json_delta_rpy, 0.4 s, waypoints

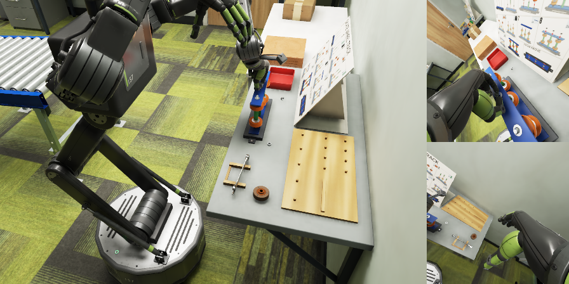R 406 -136 1281, 0 0 -100, 100 0 0, 96, tips 15 -12 123, 21 106 124, 4 106 125, -13 107 122, -28 104 102. L 456 209 943, 0 0 -100, -15 -99 0, 4, tips 18 -32 107, 18 -59 108, 7 -44 74, -10 -40 66, -22 -39 59. Base. Camera 595 -816 1599, -22 71 -67, 96 27 -3

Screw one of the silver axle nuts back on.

{"right": {"position": {"x": -0.7, "y": 1.2, "z": 0.3}, "rotation": {"roll": -0.1, "pitch": 0.0, "yaw": 0.0}}, "left": {"position": {"x": 2.3, "y": 1.6, "z": 0.5}, "rotation": {"roll": -0.3, "pitch": -0.2, "yaw": -54.0}, "grip": 0.00, "thumb": {"thumb_x": 0.1, "thumb_y": -7.9, "thumb_z": -3.5}, "index": {"index_x": 1.1, "index_y": 6.7, "index_z": -3.9}, "middle": {"middle_x": 0.1, "middle_y": -0.1, "middle_z": -5.3}, "ring": {"ring_x": 0.0, "ring_y": 0.0, "ring_z": -5.2}, "little": {"little_x": 1.4, "little_y": 0.0, "little_z": -3.5}}}
